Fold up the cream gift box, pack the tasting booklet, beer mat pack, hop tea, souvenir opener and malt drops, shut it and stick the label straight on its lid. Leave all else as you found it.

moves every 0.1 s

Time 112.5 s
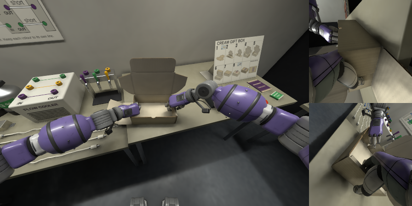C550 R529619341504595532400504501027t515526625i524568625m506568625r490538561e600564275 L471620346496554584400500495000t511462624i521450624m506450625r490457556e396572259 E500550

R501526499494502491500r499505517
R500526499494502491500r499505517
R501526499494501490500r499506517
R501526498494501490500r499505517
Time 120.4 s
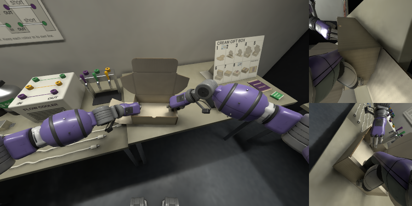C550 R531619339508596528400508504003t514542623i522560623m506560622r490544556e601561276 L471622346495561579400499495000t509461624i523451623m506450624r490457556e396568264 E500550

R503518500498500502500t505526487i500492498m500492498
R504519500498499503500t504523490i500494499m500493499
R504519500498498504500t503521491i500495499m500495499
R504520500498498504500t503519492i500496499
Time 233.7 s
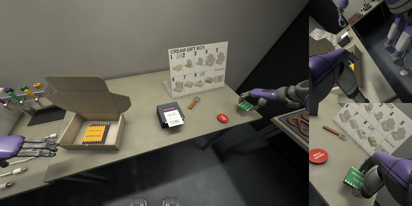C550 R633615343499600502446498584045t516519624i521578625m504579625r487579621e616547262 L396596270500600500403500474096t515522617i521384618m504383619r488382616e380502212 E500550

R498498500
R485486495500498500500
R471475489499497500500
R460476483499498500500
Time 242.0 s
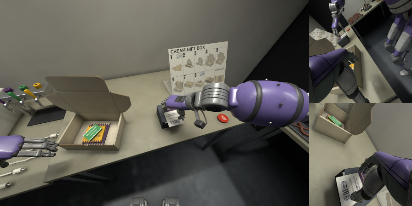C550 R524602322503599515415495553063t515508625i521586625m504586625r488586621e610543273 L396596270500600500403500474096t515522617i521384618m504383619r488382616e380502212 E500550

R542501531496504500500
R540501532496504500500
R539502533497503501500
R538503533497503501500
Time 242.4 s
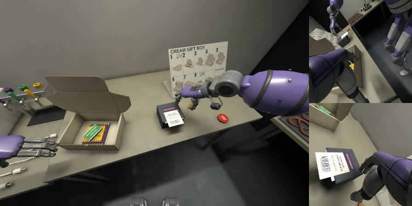C550 R542603336503600509418497557063t515508625i521586625m504586625r488586621e614539269 L396596270500600500403500474096t515522617i521384618m504383619r488382616e381502212 E500550

R538504534496504501500
R537506535496504502500
R536511534497504503500
R535515534498504503500
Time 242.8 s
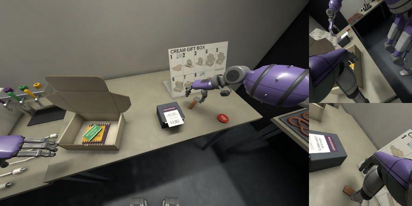C550 R558607351499600504422497562063t515508625i521586625m504586625r488586621e612540272 L396596270500600500403500474096t515522617i521384618m504383619r488382616e380502212 E500550

R530525530498504502500
R522531523499503501500e484516514
R513522512500502501500
R504507504
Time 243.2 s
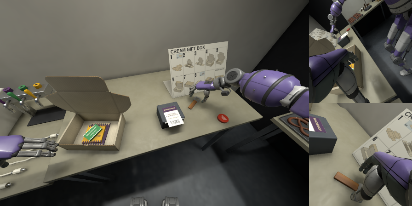C550 R566616359496600502424496565063t515508625i521586625m504586625r488586621e606547277 L396596270500600500403500474096t515522617i521384618m504383619r488382616e380502212 E500550

hold
R500500500 L500500500
R500503500t500502500i500497500m500497500r500497500
R499516499t500508500i500492500m500492500r500491500
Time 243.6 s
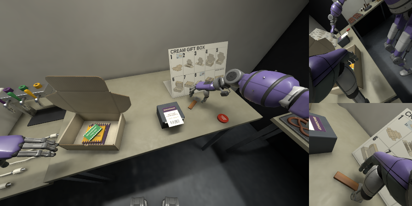C550 R566618359497600502424496565060t515509625i521584625m504584625r488584621e606547277 L396596270500600500403500474096t515522617i521384618m504383619r488382616e380502212 E500550

R498528499t500501500i500497500m500496501r500494500
R498525499t500506500i500497500m500499500r500495500
R499514499t500501500i500498500m500498500
Rt500504500i500495500m500495500r500496500
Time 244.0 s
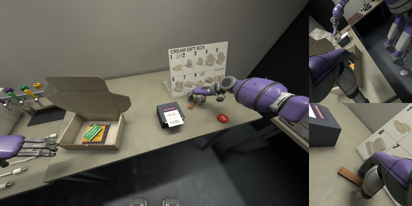C550 R566626359497600502424496565051t515514625i521579626m504580625r488578621e603552278 L396596270500600500403500474096t515522617i521384618m504383619r488382616e380502212 E500550

R500503500t500504500i500495500
R500503500t500505500m500496500
hold
Rt500501500m499500500
Rt500507499i500496499m500498499r500494500
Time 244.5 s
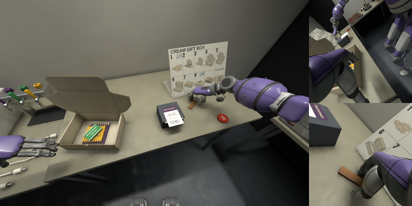C550 R566626359497600502424497565045t515514625i521574625m504575625r488575621e603552278 L396596270500600500403500474096t515522617i521384618m504383619r488382616e380502212 E500550

Rt500514498i500492499m500496499
Rt501522496i500489498m500494499r500495500
Rt501520496i500490498m500494499r500496500
Rt501514497i500491498m500493499r500495500
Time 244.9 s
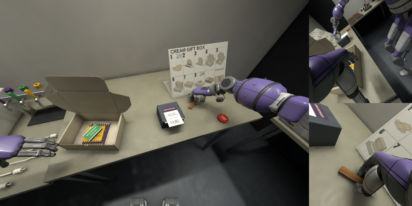C550 R566626359497600502424496565021t516531622i521566624m504568624r488569622e603552278 L396596270500600500403500474096t515522617i521384618m504383619r488382616e380502212 E500550

Ri499491498m500494499r500494500
R500499500t500511497i499490498r500497499
R500494499t500513497i499490498m500496500r500496499
R500484500t500514496i500490498
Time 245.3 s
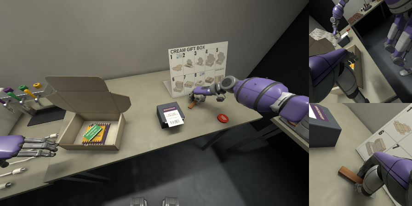C550 R565624359497600502424496565020t516530623i520564625m504565624r487567622e603552277 L396596270500600500403500474096t515522617i521384618m504383619r488382616e380502212 E500550

R501472500t500515496i500489498m500496500r500498499
R500470500t500516495i500488497m500496499r501497499e508482498
R500483500t500517495m500495499
hold
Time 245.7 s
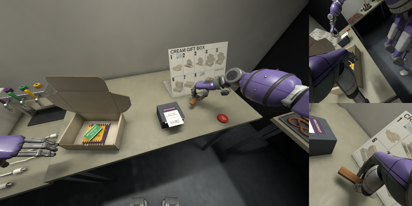C550 R566615359497600502424496565019t516530623i521564625m504564625r488567621e606546277 L396596270500600500403500474096t515522617i521384618m504383619r488382616e380502212 E500550

Rr500498500
hold
R496494497500500499500
R488477490500499499500
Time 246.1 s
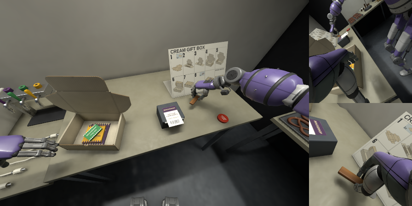C550 R564613358498600502424497565019t516530623i521564625m504564625r488566622e607545276 L396596270500600500403500474096t515522617i521384618m504383619r488382616e380502212 E500550

R478467482499498499500
R469472475499499498500
R463481471499500498500
R460487469499500498500e504487498
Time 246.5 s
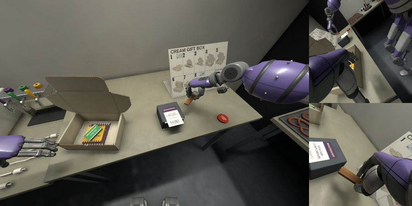C550 R550602347501600502423500564019t516530623i521564625m504564625r488566622e611538273 L396596270500600500403500474096t515522617i521384618m504383619r488382616e380502212 E500550

R459491469498500499500e500490502
R459492469498499500500e497494505
R457493469499498500500
R456495470499497500500
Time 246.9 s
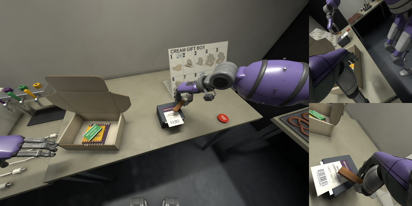C550 R532598333502600500422501563019t516530623i521564625m504564625r488566622e610535275 L396596270500600500403500474096t515522617i521384618m504383619r488382616e380502212 E500550

R455496471499496500500
R455496471499495501500
R456496473499495501500
R455496475499494501500e477502521
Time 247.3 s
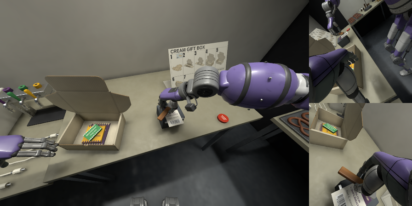C550 R513597321501600499418502557019t516530623i521564625m504564625r488566622e603537282 L396596270500600500403500474096t515522617i521384618m504383619r488382616e380502212 E500550

R454497476499493501500e473502523
R453497477500492501500e469504523
R452497478500491502500e466505523
R451496481500490502500
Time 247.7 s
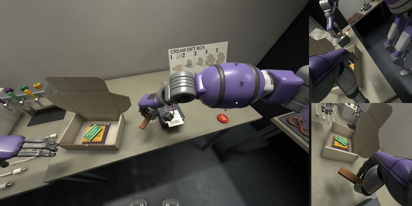C550 R492595311500600499411500546019t516530623i521564625m504564625r488566622e590538292 L396596270500600500403500474096t515522617i521384618m504383619r488382616e380502212 E500550

R450497483500490502500t499517495i500488496m501495498
R450496486500489502500
R450498488500488502500
R450499491500487502500e454499513
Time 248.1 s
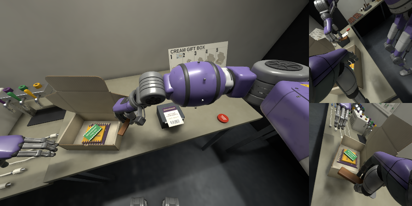C550 R469594305498600499405498530019t516529624i521563625m505564625r488567622e571540300 L396596270500600500403500474096t515522617i521384618m504383619r488382616e380502212 E500550

R450501495501486502500
R448505500501485502500
R453514503501485501500
R463527505501486501500
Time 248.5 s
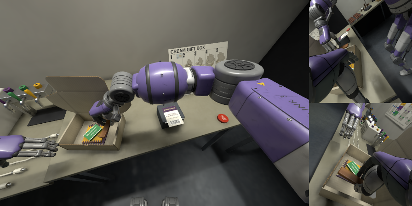C550 R448599305497600499400497507019t515529624i521563625m505564625r488567622e550542303 L396597270500600500403500474096t515522617i521384618m504383619r488382616e380502212 E500550

R475537506501489501500
R489541504
R498542501e493521494
R501541501
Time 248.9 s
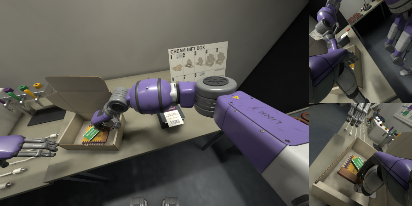C550 R443616306496600499400496500019t515529624i521563625m505564625r488567622e541552300 L396596270500600500403500474096t515522617i521384618m504383619r488382616e380502212 E500550

R501535500501500500500
R501524500
R501512500
R501505501
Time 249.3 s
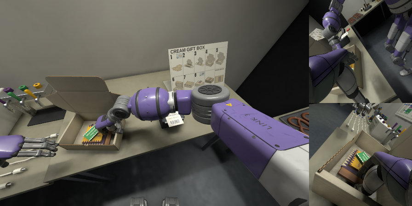C550 R443624306496600500400496500019t515529624i521562625m505563625r488567622e540557298 L396596270500600500403500474096t515522617i521384618m504383619r488382616e380502212 E500550

hold
Rt501519494i499491498m500497499
hold
R500500500500500500500
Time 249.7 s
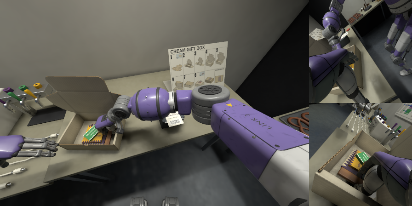C550 R443624306495600500400495500019t515529624i521562625m504563625r488567622e540557298 L396596270500600500403500474096t515522617i521384618m504383619r488382616e380502212 E500550

hold
hold
R500501501
hold
R500500500500500500500
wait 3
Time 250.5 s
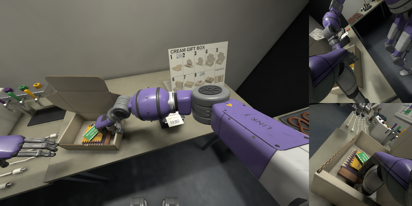C550 R443624306495600500400495500019t515529624i521563625m504564625r488567622e540558298 L396596270500600500403500474096t515522617i521384618m504383619r488382616e380502212 E500550

Rt500511497i500493498m500497499r500499500
Rt500502500i500499500m500499500r500499500
Rt500499500i500501500m500501500r500501500
Rt500499500i500502500m500502500r500502500
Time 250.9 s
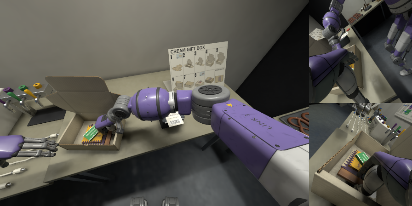C550 R443624306495600500400495500022t515527624i521564626m504564625r488567622e540558298 L396596270500600500403500474096t515522617i521384618m504383619r488382616e380502212 E500550

Rt500499500i500503500m500503500r500503500
Rt500498500i500503500m500503500r500503500
Rt500495500i500507500m500507500r500505500
Rt500496500m500507500r500503500
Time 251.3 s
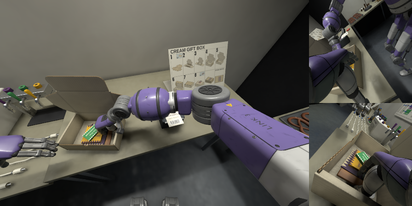C550 R443624306495600500400495500031t515524624i521570626m504570625r488572622e540558298 L396596270500600500403500474096t515522617i521384618m504383619r488382616e380502212 E500550

Rm500507500
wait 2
Rm499501501
Rm499500501
hold
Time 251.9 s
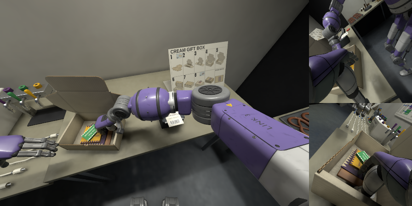C550 R443624306495600500400495500036t515522624i521572626m504574626r488573622e540558298 L396596270500600500403500474096t515522617i521384618m504383619r488382616e380502212 E500550

Rm500499500
R498494500500500499500t500495500i500505500m500504500r500504499
R493479500500501498500t500489500i500510500m500511500r500510499e496496501
R489465500t500485500i500515500m500514500r500514500e495500499
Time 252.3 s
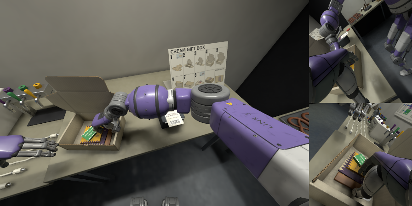C550 R441618306497600500400497501051t515515624i521579626m503581626r488580621e539557298 L396596270500600500403500474096t515522617i521384618m504383619r488382616e380502212 E500550

R487457500t500484500i500515500m501514500r500516500e493495501
R493456501e497485505
R511459501501503500500
R529467502501506501500
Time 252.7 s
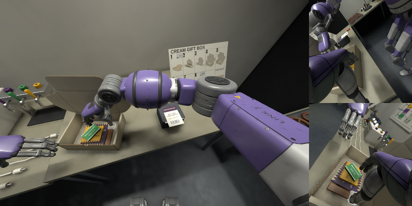C550 R442599306496600501400496504075t515502624i521592626m504592626r487593621e541551300 L396596270500600500403500474096t515522617i521384618m504383619r488382616e381502212 E500550

R543480503500506501500
R551492503500505500500
R552499503500505500500e552498495
R553503504500505500500e553498491
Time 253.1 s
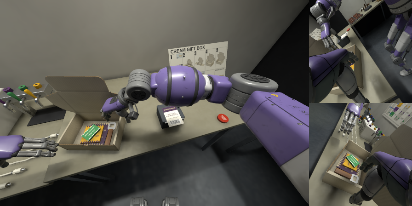C550 R464596308495600502401495512076t515501624i521592626m504593626r487593621e562549300 L396596270500600500403500474096t515522617i521384618m504383619r488382616e380502212 E500550

R552505504499504500500e550499487
R553506504499504500500e550499483
R552505504500505500500e548498479
R553506505500505500500e547497476
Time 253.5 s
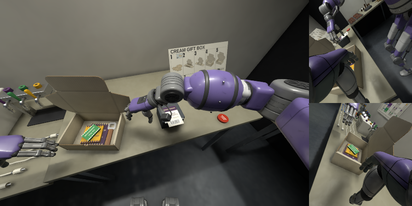C550 R487598310495600503402494520076t515501624i521592626m504593626r488593621e584549293 L396596270500600500403500474096t515522617i521384618m504383619r488382616e380502212 E500550

R551505505499504500500
R552506506499504499500
R551505506500504499500
R553505507499505500500
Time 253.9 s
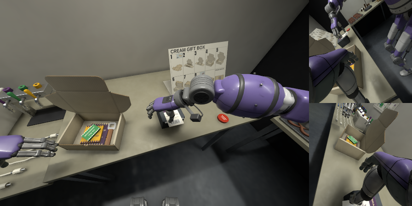C550 R510600312495600503404494526076t515501624i521592626m504593626r488593621e602547280 L396596270500600500403500474096t515522617i521384618m504383619r488382616e381501212 E500550

R553505507499505500500
R552505507499505499500e527488468
R552504507500505499500
R551504508500504499500
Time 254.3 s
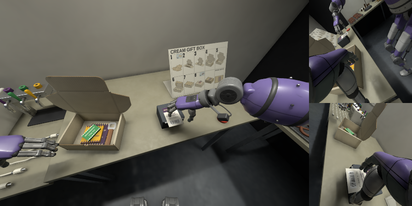C550 R533602316495600503406495533076t515501624i521592626m504593626r488593621e615543266 L396597270500600500403500474096t515522617i521384618m504383619r488382616e380502212 E500550

R553505508499504499500
R551503508499505500500
R551503509499505500500
R551504509499505499500
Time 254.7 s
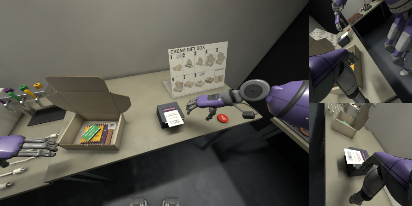C550 R556604320496600502408495540076t515501624i521592626m504593626r488593621e621540254 L396597270500600500403500474096t515522617i521384618m504383619r488382616e380502212 E500550

R552504510500505499500
R551504510500505499500
R552505510499505499500
R552506510499505499500
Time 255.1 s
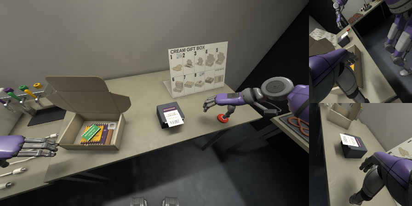C550 R579606324496600501412496547076t515501624i521592626m504593626r488593621e624538248 L396597270500600500403500474096t515522617i521384618m504383619r488382616e380502212 E500550

R551509511500505499500e501497498
R547515511500506499500
R541525511500507499500
R530528507500506499500
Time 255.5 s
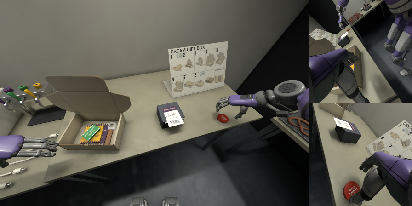C550 R598614328497600501416497554076t515501624i521592626m504593626r488593621e623539249 L396596270500600500403500474096t515522617i521384618m504383619r488382616e380502212 E500550

R514516504500503499500
hold
hold
hold
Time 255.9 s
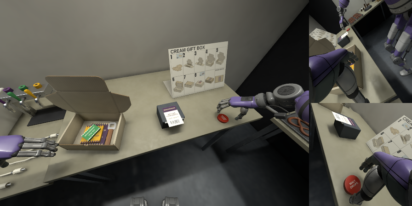C550 R600616329498600501417497556076t515501624i521592626m504593626r488593621e623541250 L396596270500600500403500474096t515522617i521384618m504383619r488382616e381502212 E500550

R500516500
R500530500
R500525500
R499512500
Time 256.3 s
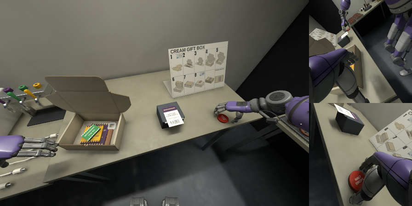C550 R600625329498600501417497556076t515501624i521592626m504593626r488593621e621545252 L396596270500600500403500474096t515522617i521384618m504383619r488382616e380502212 E500550

R500505500
hold
hold
hold
Rt500506500i500496500m500495500r500494500
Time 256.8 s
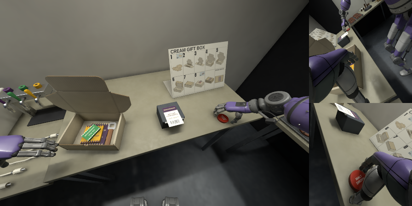C550 R600626329498600501417498556076t515501624i521592626m504592626r488593621e621545252 L396596270500600500403500474096t515522617i521384618m504383619r488382616e381502212 E500550

Rt500512500i500490500m500489500r500488500
Rt500513500i500489500m500488500r500488500
R499501500t500507501i500495500m500494500r500496500
Rt500507500i500498500m500499499r500496500
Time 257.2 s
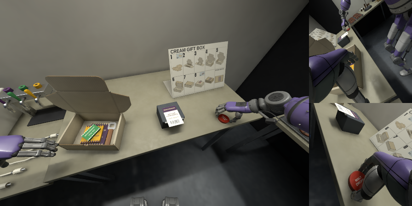C550 R600626329498600501417498556057t515510625i521581626m504581626r488581621e621545252 L396596270500600500403500474096t515522617i521384618m504383619r488382616e380502212 E500550

Rt500514499i500495499m500497499r500497500
Rt501522497i500490499m500495499
Rt501520497i500490499m500495499r500498500
R499498500t502520497i499487499m500493499r500496500
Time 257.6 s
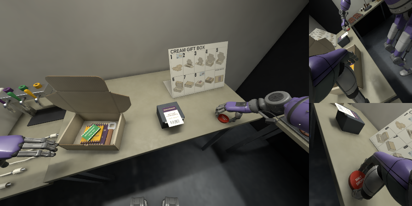C550 R600626329498600501417498556050t515515624i521581625m504580625r488578621e621545252 L396596270500600500403500474096t515522617i521384618m504383619r488382616e380502212 E500550

R499493500i499486498m500492499r500496500
R500482500
R501470500t501520497
R500472500
